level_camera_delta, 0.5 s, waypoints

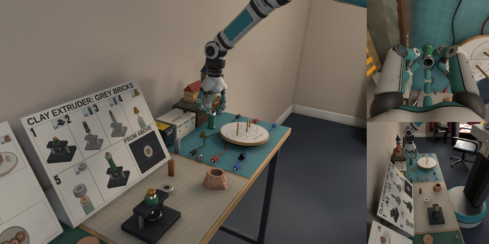R 133 502 1247, 0 100 0, 23 0 -97, 45, tips 0 -31 146, 28 -9 146, 18 24 146, -18 24 146, -28 -9 146. Camera 584, 1 41 91, 100 -2 0

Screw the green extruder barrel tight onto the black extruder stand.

R500517501500500500503t500500500i503499502m501503501r499503501l497499502
